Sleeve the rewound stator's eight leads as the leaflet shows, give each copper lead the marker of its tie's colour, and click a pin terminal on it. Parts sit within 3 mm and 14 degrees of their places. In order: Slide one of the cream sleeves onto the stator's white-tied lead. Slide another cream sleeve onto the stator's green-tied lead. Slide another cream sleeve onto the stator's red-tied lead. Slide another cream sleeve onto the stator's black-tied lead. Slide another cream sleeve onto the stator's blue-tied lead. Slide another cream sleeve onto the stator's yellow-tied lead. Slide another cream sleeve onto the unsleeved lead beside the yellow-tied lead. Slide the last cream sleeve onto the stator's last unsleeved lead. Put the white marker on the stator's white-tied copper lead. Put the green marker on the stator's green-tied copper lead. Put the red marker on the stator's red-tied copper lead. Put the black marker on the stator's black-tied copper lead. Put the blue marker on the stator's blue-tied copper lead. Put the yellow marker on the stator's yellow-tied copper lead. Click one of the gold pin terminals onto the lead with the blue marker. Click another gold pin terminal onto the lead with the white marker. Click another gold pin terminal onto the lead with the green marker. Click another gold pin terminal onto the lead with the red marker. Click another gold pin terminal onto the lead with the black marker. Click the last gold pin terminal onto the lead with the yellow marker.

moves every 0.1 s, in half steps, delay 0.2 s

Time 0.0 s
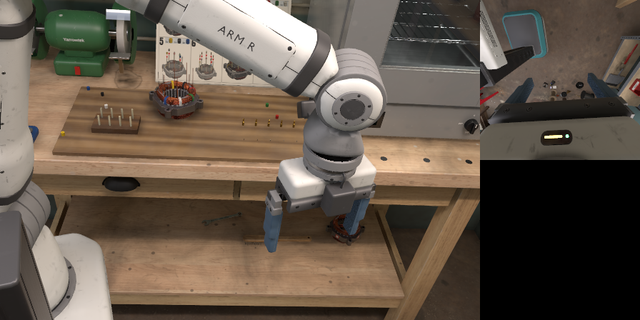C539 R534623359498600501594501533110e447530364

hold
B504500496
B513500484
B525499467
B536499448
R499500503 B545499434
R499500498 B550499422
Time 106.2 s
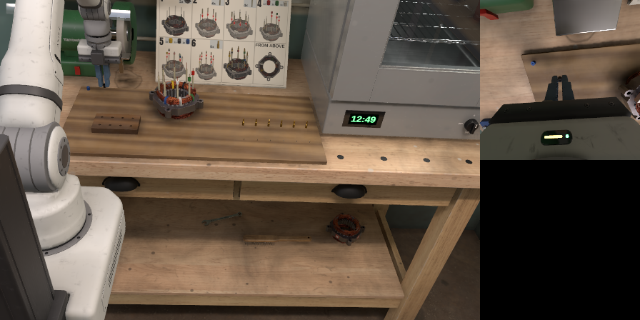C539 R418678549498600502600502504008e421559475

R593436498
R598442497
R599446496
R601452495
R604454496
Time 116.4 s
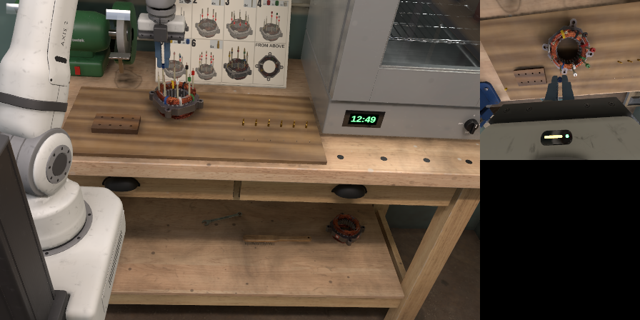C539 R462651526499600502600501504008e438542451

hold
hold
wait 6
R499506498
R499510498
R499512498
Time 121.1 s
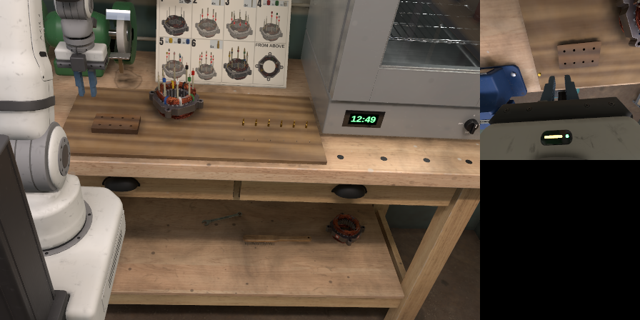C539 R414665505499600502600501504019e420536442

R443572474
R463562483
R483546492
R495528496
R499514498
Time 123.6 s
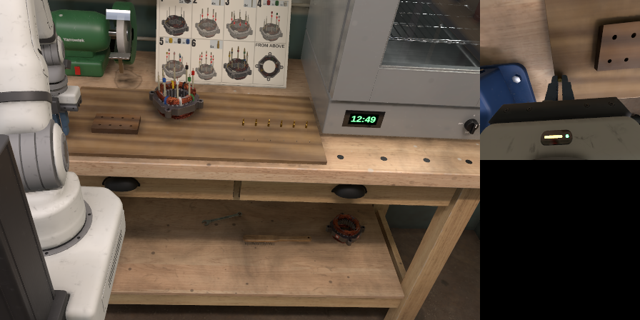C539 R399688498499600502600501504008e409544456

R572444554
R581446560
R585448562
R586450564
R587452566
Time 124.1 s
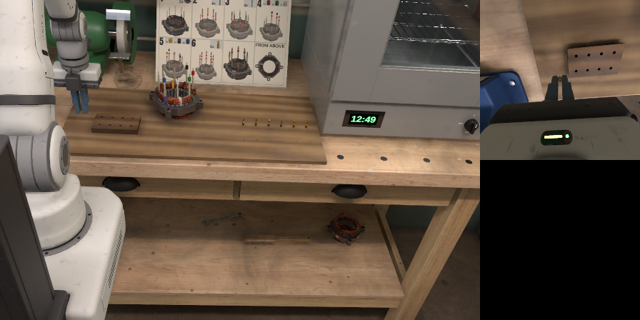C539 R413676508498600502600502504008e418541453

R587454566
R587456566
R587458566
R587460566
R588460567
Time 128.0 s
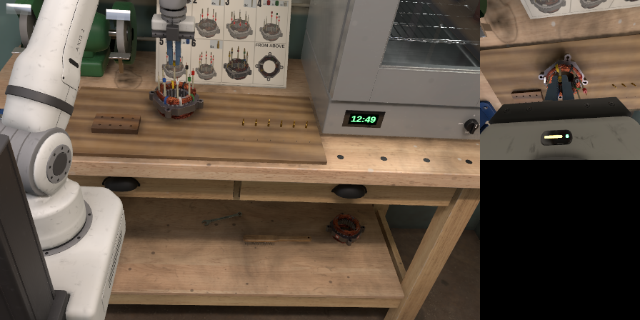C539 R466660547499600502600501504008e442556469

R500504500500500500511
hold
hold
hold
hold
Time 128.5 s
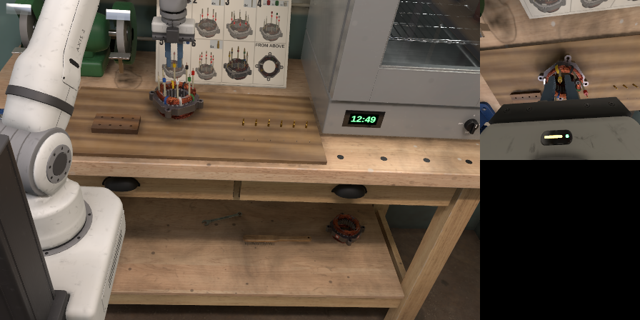C539 R466661548499600502600501504019e442556470

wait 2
R501496497
R501486497
R502472499500500500497
R508454497
R518448491
R543460478
R567486467
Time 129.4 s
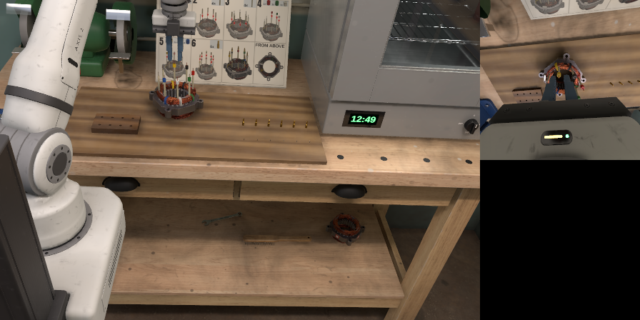C539 R467655547499600502600501504016e442555468

R587512459
R593530455
R591542454
R590548455
R588554456
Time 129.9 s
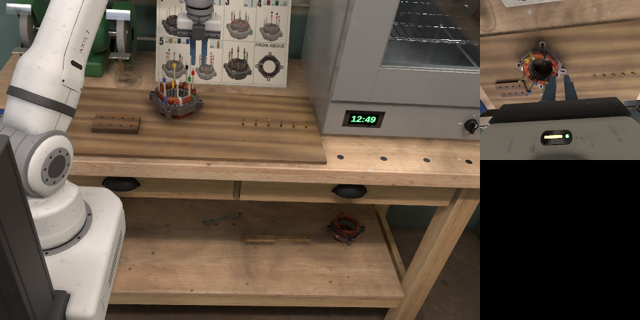C539 R486655538498600502600502504016e449553463

R585558458
R583562459
R579564460
R568562466
R555556475
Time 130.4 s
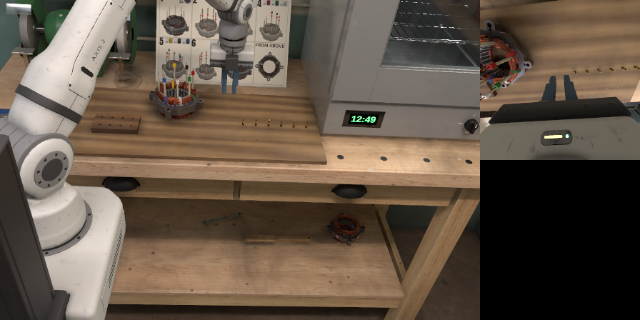C539 R507670526498600502600502504016e462558462

R531544485
R513530494
R501516497
R499508498
hold
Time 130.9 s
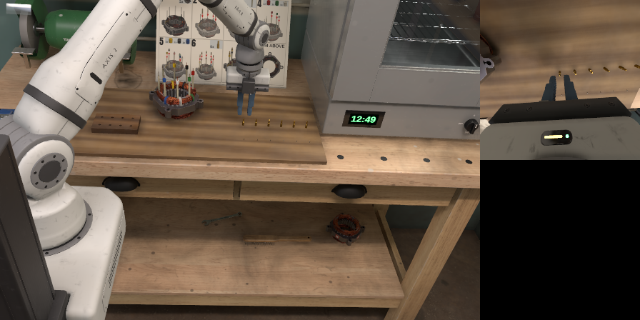C539 R517681522498600502600501504016e471565464

R500500500
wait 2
R500502500
R500508500
R500516500
R500526500
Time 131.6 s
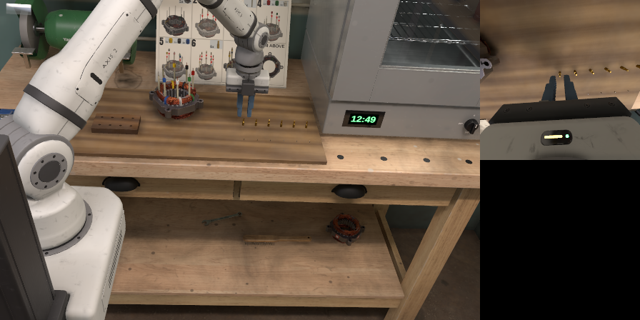C539 R517682522499600502600501504016e471566464

R500530500
R499528503
R499520503500500500485
R500510500
hold
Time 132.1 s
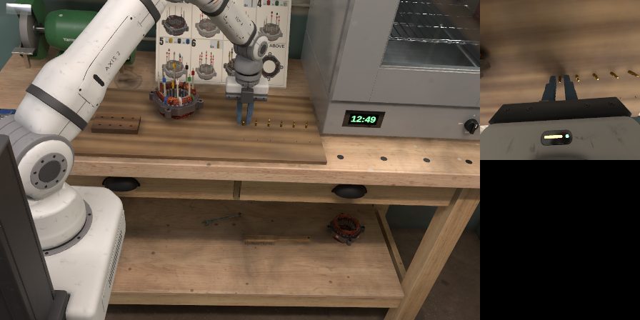C539 R517689522499600502600501504016e472569466

hold
R500500500
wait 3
R500496500
R500486500
R497472499
R488446500
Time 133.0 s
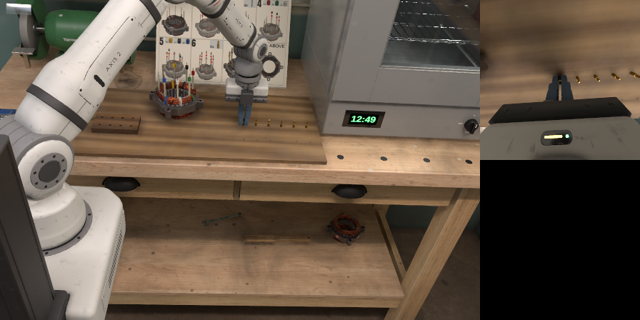C539 R517689522499600501600501504005e472569466

R477426501
R457414504
R440416503
R425420505
R419428507
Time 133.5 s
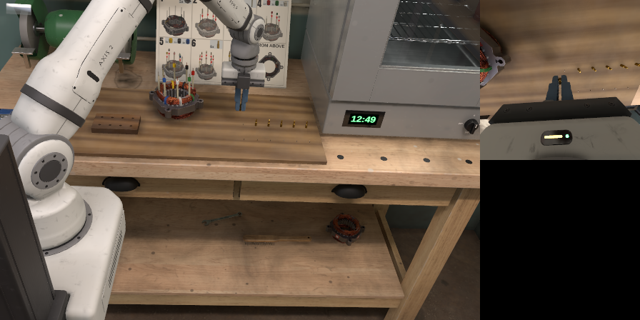C539 R511673523499600502600501504005e464558461

R412436506
R409442506
R404448506
R402454506
R398462508
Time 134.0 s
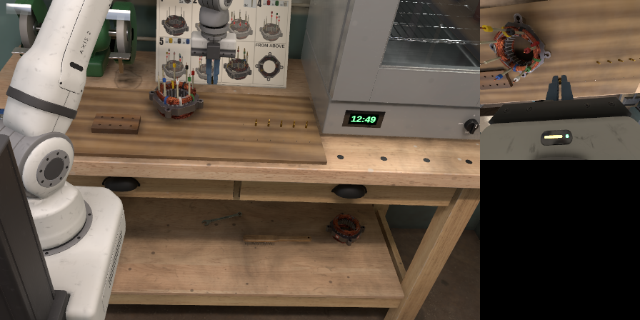C539 R491657524499600502600501504005e452548456

R400472507
R413488505
R433504502
R461516501
R484518501
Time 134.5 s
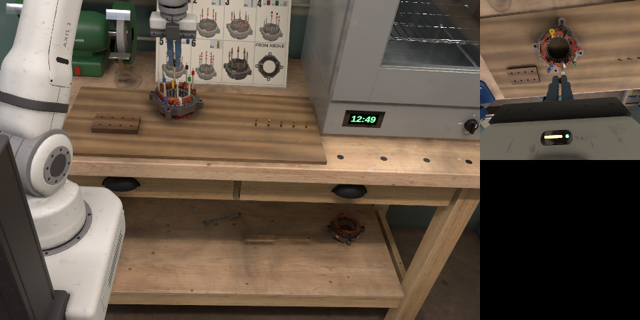C539 R467649526499600502600501504005e439542451

R498514501
R500508500
R500504500
hold
hold
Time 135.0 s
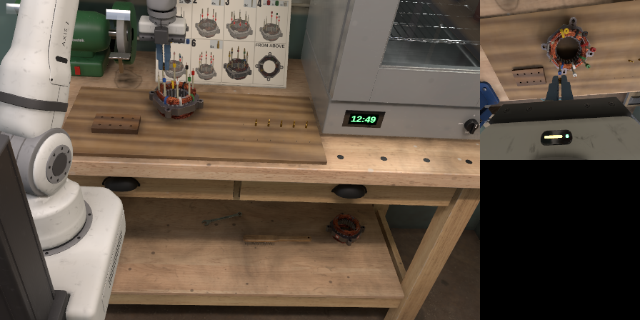C539 R462652526499600502600501504005e438542452

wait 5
R500504500
R500508500
R500510500
R500510500
R500510500
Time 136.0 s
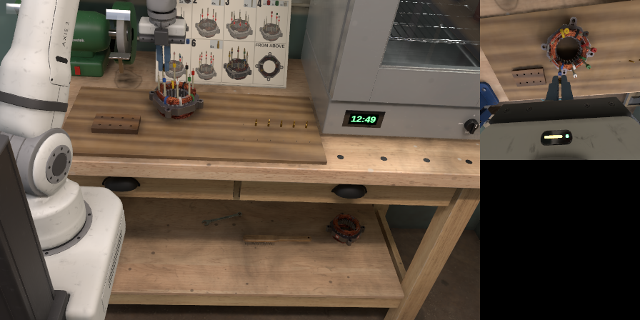C539 R462654526499600501600501504005e438543453

R500510500
R500508500
R500508500
R500510500
R500510500
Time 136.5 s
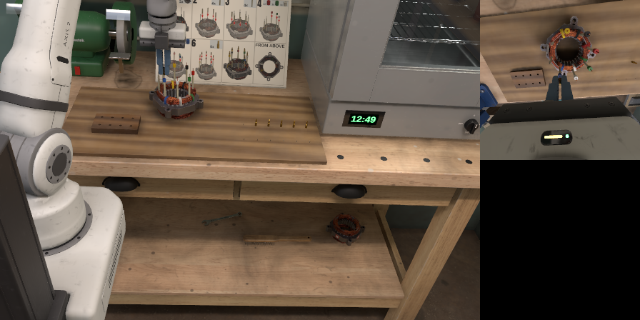C539 R462656527499600501600501504005e438543454

R500510500
R500506500
R499504498
R500504500
hold
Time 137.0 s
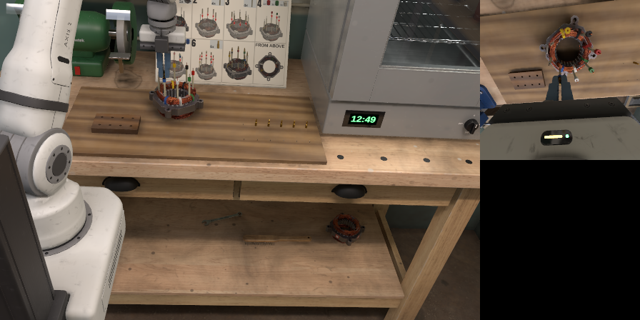C539 R462658527499600502600501504005e439544455

hold
hold
R500500500
R500498500
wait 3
R500500500
hold
hold
R500500500500500500514
R500500500500500500510
hold
hold
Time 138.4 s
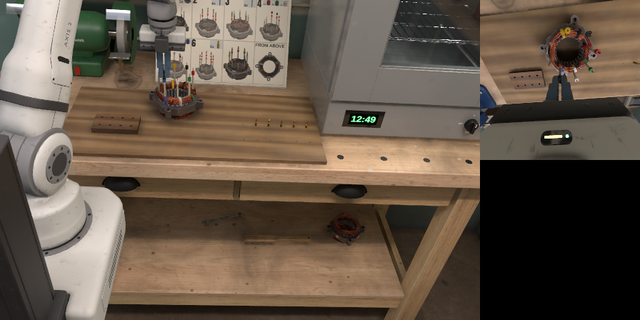C539 R462658527499600501600501504009e439544455

R499496498
R499486498
R502472499
R507454500
R521444499
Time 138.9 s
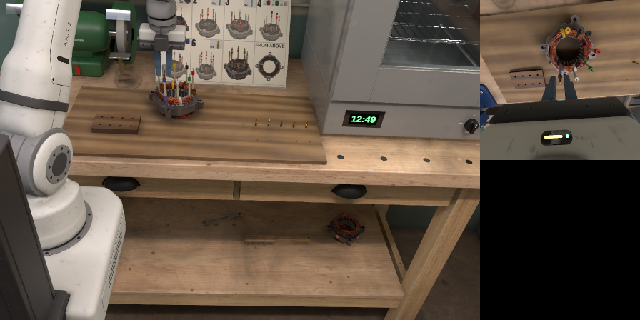C539 R462656526499600501600501504015e438544454

R547454496
R575474495
R597500495
R604518496
R606532494
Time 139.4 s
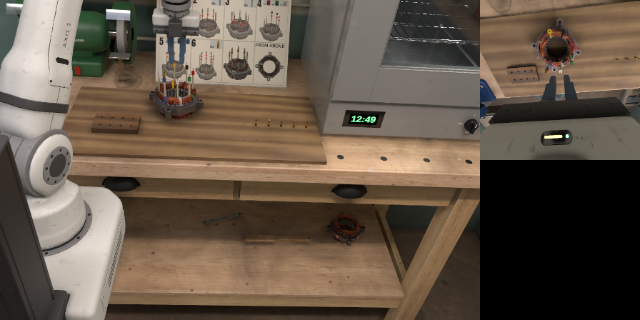C539 R476647526498600502600502504015e443543451

R603538494
R600544493
R598550494502500499500
R597554495
R594558495
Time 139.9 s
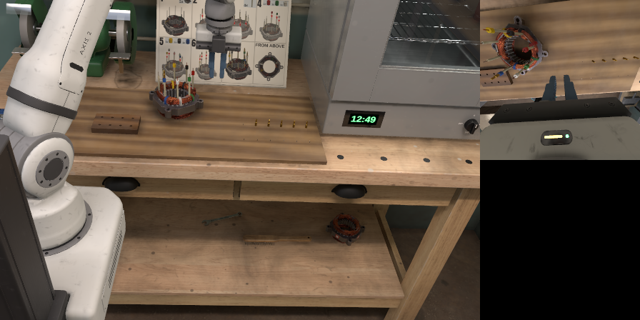C539 R501657524498600502600502504015e457551456

R588564494
R579570494
R564570497
R547564499
R523548499
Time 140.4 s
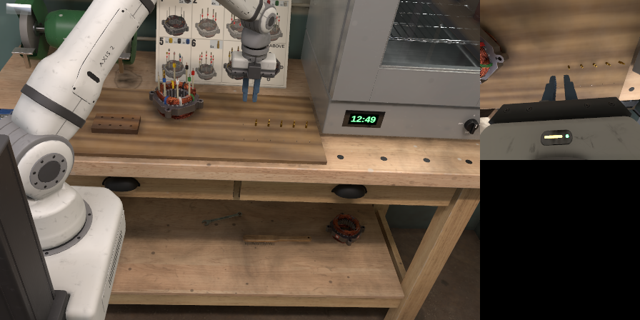C539 R521672522498600502600502504015e470562461

R508532497
R500516500
R500508500
hold
hold
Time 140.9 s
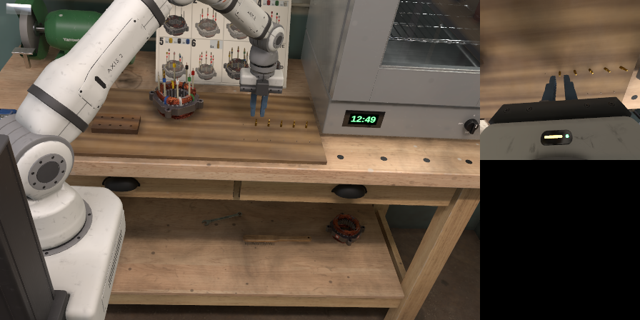C539 R526681522498600502600501504015e475569464

hold
R499502498
R499508498
R500516500
R500526500
R500532500
R497528499
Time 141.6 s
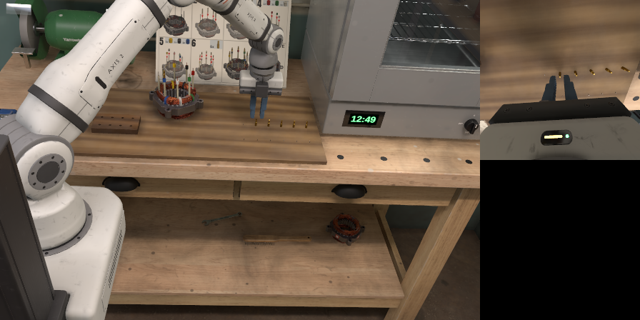C539 R526683522499600502600501504015e476570464

R499520498500500500485
R499510498
R500504500
hold
hold
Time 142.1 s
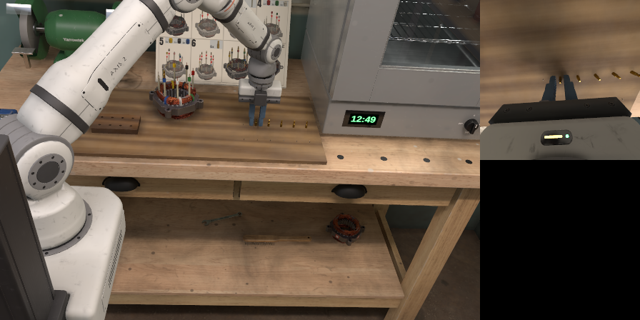C539 R526689522498600502600502504013e477573466

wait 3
R500496500
R500484500
R493468500
R474444500
R453426501
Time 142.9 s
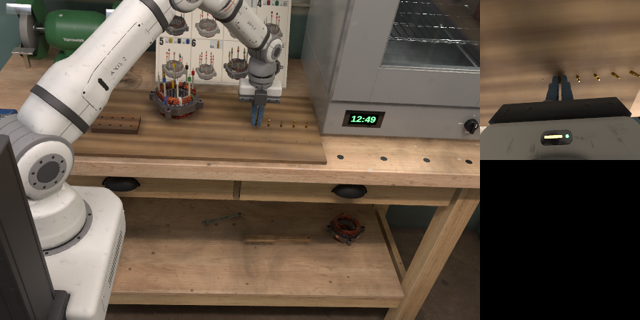C539 R526687522498600502600502504005e476571465

R433418502
R418422502
R407428502
R402432503
R400436502
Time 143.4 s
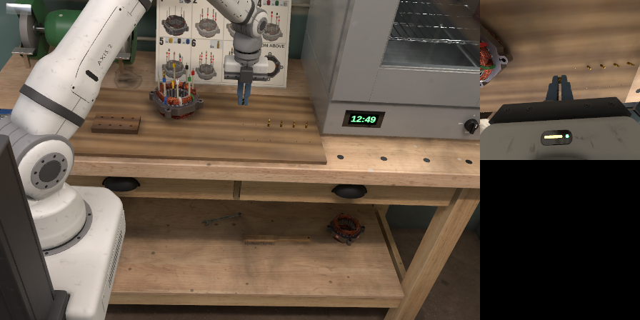C539 R511669523499600502600501504005e463556460

R398442503
R395446503
R395452503
R407464502
R424478503
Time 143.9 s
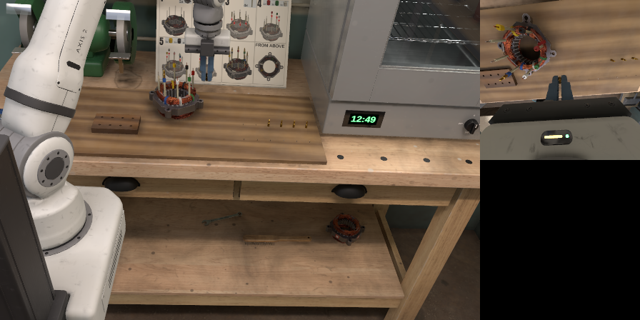C539 R485654524499600502600501504005e447544453

R452498502
R477510501
R493514500
R500510500
R500504500
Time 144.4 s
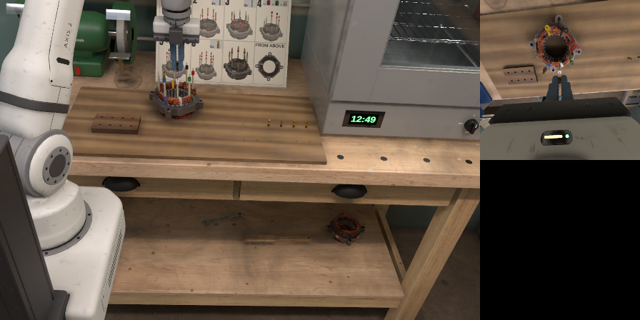C539 R471651524499600502600501504005e441542451

hold
hold
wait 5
R502504499
R501508497
R501510497
